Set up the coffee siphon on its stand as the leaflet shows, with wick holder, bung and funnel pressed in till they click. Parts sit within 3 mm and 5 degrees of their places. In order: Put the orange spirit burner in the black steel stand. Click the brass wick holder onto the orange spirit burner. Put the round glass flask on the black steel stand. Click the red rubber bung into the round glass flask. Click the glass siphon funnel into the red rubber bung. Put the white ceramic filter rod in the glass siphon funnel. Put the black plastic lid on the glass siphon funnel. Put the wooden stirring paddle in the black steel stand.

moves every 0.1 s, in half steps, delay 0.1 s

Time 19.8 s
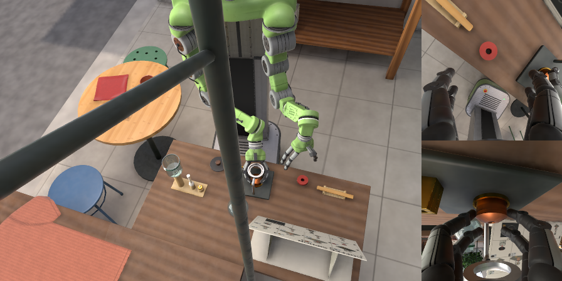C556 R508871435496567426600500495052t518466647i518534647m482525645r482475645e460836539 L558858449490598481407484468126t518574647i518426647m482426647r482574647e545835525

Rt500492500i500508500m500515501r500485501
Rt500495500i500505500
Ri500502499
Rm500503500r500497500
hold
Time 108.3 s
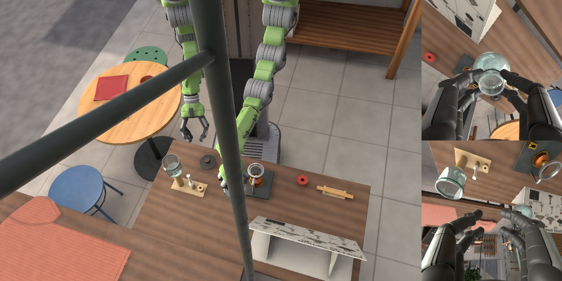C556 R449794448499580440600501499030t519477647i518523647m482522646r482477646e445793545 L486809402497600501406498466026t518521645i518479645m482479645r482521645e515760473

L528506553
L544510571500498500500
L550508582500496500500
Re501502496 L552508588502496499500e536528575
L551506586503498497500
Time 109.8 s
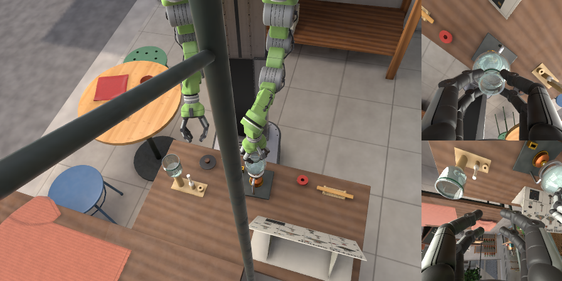C556 R449794448499580440600501499030t519477647i518523647m482522646r482477646e445793545 L508823438499600502406500467026t518521645i518479645m482479645r482521646e531781507

hold
hold
L501498502
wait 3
L502502501
L502508501
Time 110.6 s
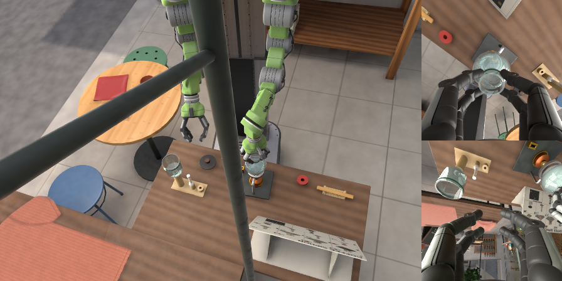C556 R449794448499580440600501499030t519477647i518523647m482522646r482477646e445793545 L508823438499600502406499467026t518521645i518479645m482479645r482521646e531781507

L502512501
L502512501
L502512499
L500512500
L501508502
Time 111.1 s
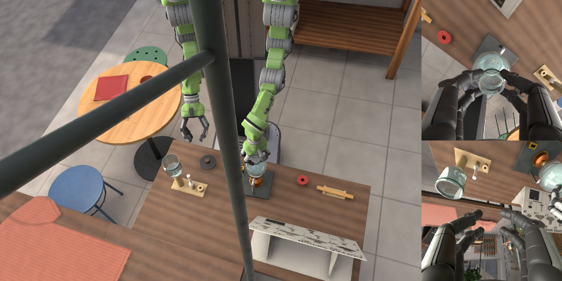C556 R449794448499580440600501499030t519477647i518523647m482522646r482477646e445793545 L509826438499600502406499467026t518521645i518479645m482479645r482521646e532783508

Lt500492497i500512496m500511497r500488496
Lt500497499i500504499m500504499r500496499
L501500502t500501500i500499500m500499500r500501500
Lt500501500i500499500m500499500r500501500
Lt500502500i500498500m500498500r500501500
Lt500502500i500498500m500498500r500502500
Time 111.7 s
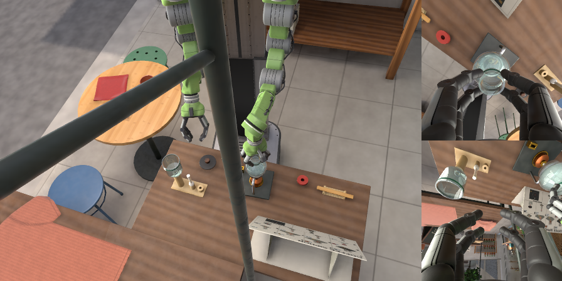C556 R449794448499580440600501499030t519477647i518523647m482522646r482477646e445793545 L509828437499600502406499467031t519524646i518476646m482477645r482523646e532784508

Lt500504500i500496500m500496500r500504500
hold
Li500498500m500498500r500503500
Lm500499500r500502500
Lt500501501i500499501m500498501
Lt500502501i500498501r500502501
Lm500498501
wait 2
L501482502
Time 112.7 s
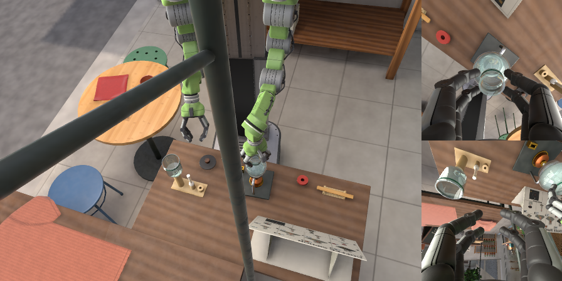C556 R449794448499580440600501499030t519477647i518523647m482522646r482477646e445793545 L509828437499600502406499467041t519529647i518471647m482471647r482529647e532784508

L501464502t500503500i500497500m500497500r500502500
L507448504t500508500i500492500m500492500r500508500
L517442510t500511500i500488500m500488500r500512500
L540452518501502502500
L563474527499506502500
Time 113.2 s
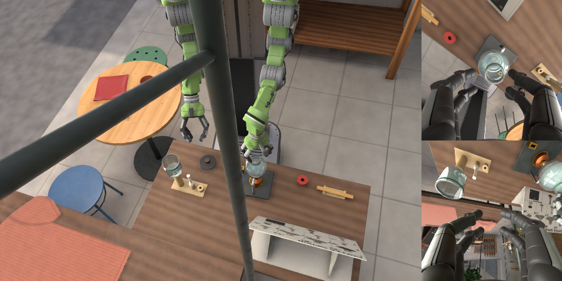C556 R449794448499580440600501499030t519477647i518523647m482522646r482477646e445793545 L511817439498600501406499467059t519538647i518463647m482463647r482538647e532779508

L580504529497508503500
L589530522497508503500
L585552509498504501500
L577566494499500498500
R500500500 L572570483501498496500
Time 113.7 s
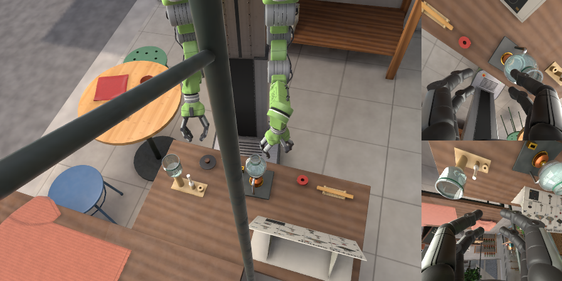C556 R449794448499580440600501499030t519477647i518523647m482522646r482477646e445793545 L533823443496600499404496472065t519540647i518459647m482459647r482541647e539781517

L575570478501494496500
L577568478501492496500
L577568480501494496500
L574570483501496496500
L569574486
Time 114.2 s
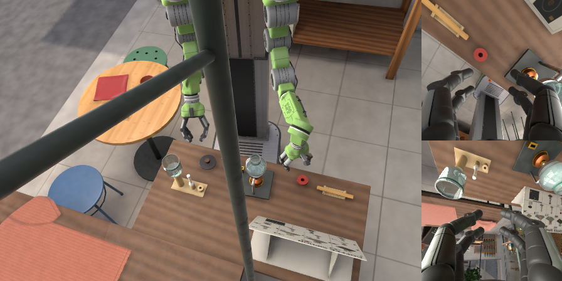C556 R449794448499580440600501499030t519477647i518523647m482522646r482477646e445793545 L553842437498600501405499467065t519540647i518459647m482459647r482541647e544788513

L551580491
L530580496
L513562501
L502540501
L499518502
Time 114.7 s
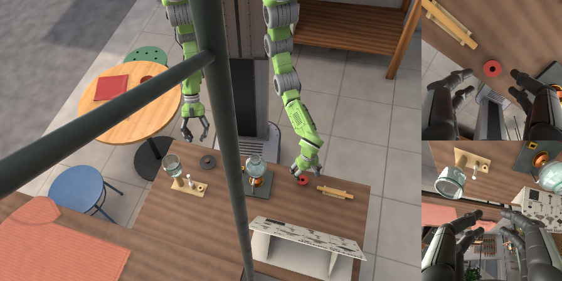C556 R449794448499580440600501499030t519477647i518523647m482522646r482477646e445793545 L563861435499600502406500467065t519540647i518459647m482459647r482541647e547792509

L499506502
hold
hold
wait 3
L498498501
Le499474498
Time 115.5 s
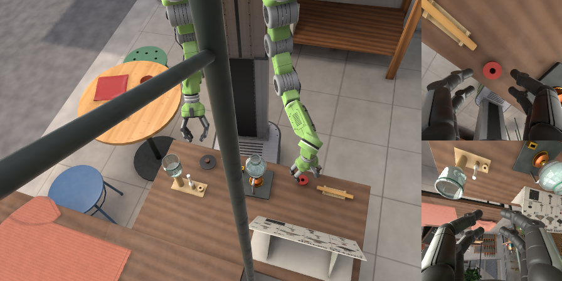C556 R449794448499580440600501499030t519477647i518523647m482522646r482477646e445793545 L563863435499600501406500467065t519540647i518459647m482459647r482541647e547792510

hold
L499498502
hold
L499500502
L497518505500498500500
Re499502498 L497538505e499490498
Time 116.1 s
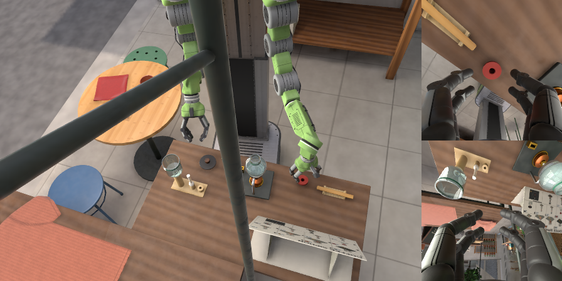C556 R449794448499580440600501499030t519477647i518523647m482522646r482477646e445793545 L563863435500600501406500467065t519540647i518459647m482459647r482541647e547792509

L497546505
L497542503498500499500
L497536505
L499528502
L500522500
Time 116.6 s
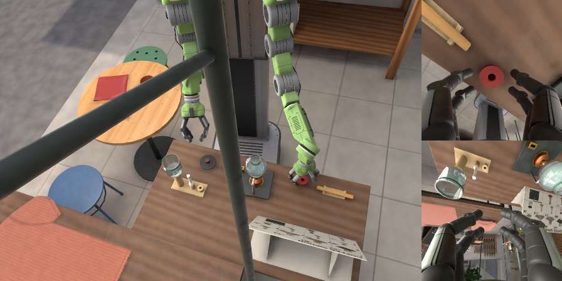C556 R449794448499580440600501499030t519477647i518523647m482522646r482477646e445793544 L562875435500600501406500466065t519540647i518459647m482459647r482541647e547792508

L501518502
L501510502
hold
hold
Lt500497500i500503500m500503500r500497500
Lt500492500i500508500m500508500r500492500
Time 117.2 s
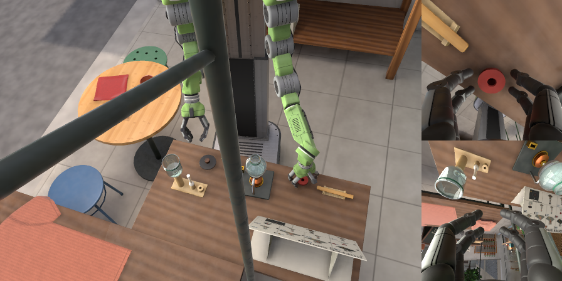C556 R449794448499580440600501499030t519477647i518523647m482522646r482477646e445793544 L562878435500600501406500466065t519540647i518459647m482459647r482541647e547792508

Lt500488500i500512500m500512500r500488500
Lt500488500i500512500m500512500r500488500
Lt500488500i500512500m500512500r500488500
Lt500496499i500505499m500505499r500495499
Lt500489496i500516495m500516495r500484495
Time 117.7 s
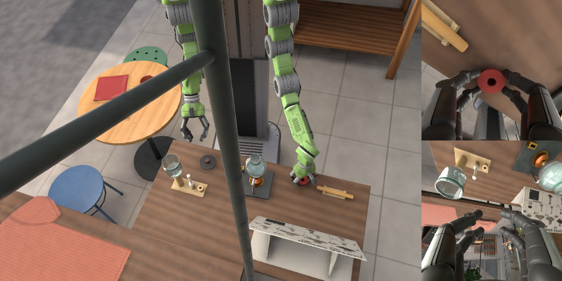C556 R449794448499580440600501499030t519477647i518523647m482522646r482477646e445793544 L562878435500600501406500466036t519525647i518473647m482474647r482526647e547792508

Lt500481493i500527490m500525490r500475490
Lt499481493i500527490m500524491
hold
L499496502
L499486502
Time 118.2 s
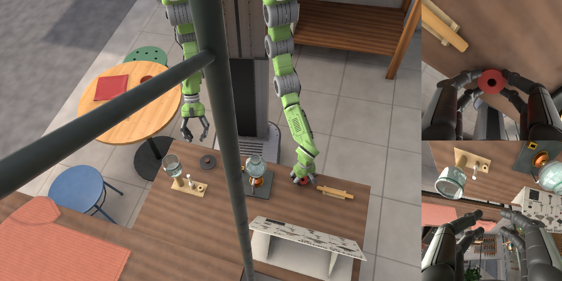C556 R449794448499580440600501499030t519477647i518523647m482522646r482477646e445793544 L562878435500600501406500466032t519523646i518476646m482478645r482522645e547792508

L501476502
L500468500
L501466502
L501476502
hold
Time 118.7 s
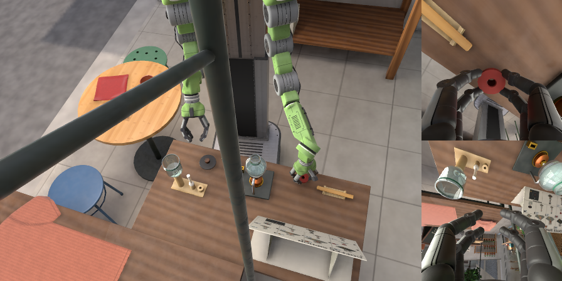C556 R449794448499580440600501499030t519477647i518523647m482522646r482477646e445793544 L562871435500600500406500466032t519523646i518476646m482478645r482522645e547792509

hold
hold
hold
Re501510487 L480478503e494512508
L462456504e487510514
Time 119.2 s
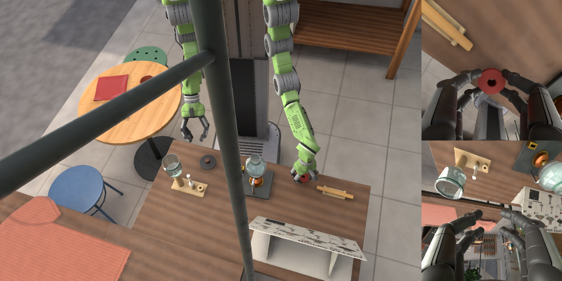C556 R449794448499580440600501499030t519477647i518523647m482522646r482477646e445793544 L562871435500600501406500466032t519523646i518476646m482478645r482522645e547791509

Re501506496 L448438505500498500500t500481492i500527489m500524490r500476490e485496514
L441424505t500478491i500531487m500528488r500472488
L438418508t500476489i500534484m500531486r500469485
L440414507501498502500t499475489i500536483m500533485r500468485
L442412507501496502500m500532485
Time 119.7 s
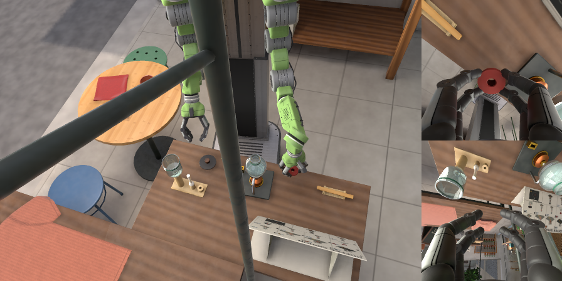C556 R449794448499580440600501499030t519477647i518523647m482522646r482477646e445795543 L548853437500600500406500465031t520523645i518476646m482478645r482521645e543791514

L444410508
L445406510502498499500
L447404510
L444406506500498500500
L441412505
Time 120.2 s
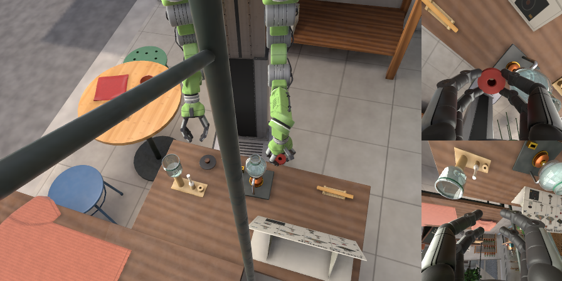C556 R449794448499580440600501499030t519477647i518523647m482522646r482477646e445795543 L533828439501600499407500463031t520522645i518476646m482478645r482521645e540784514

L436416502501502502500
L432422501
L423436499500504500500
L423454497t499478491i500533486m500528488r500472488
Re499502498 L439486497500502500500t499483494i500526490m500521492r500479492e478478487
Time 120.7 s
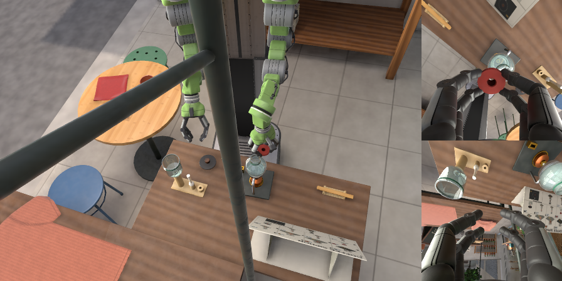C556 R449794448499580440600501499030t519477647i518523647m482522646r482477646e445795543 L515809438501600498406500465031t520522645i518476646m482478645r482521645e534773510

L463516499500502500500e488496495
L484536500t498482493i500528489m500523491r500477491e496514501
Re500496500 L496542501499502502500t498483494i500526490m501521492r501478492e499522504
L501538502e503522505
L501528504e502516506
